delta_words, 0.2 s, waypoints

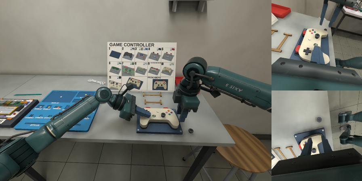R 185 371 345, 0 100 0, -4 0 -100, 32. L 52 396 373, 87 49 -3, -4 1 -100, 0. Base. Head 0 36. Camera 450, 0 58 81, 100 0 0

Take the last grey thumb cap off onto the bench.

R left 33 up 1 away 14 tipaway 0 L left 1 down 8 tipleft 1 open 1
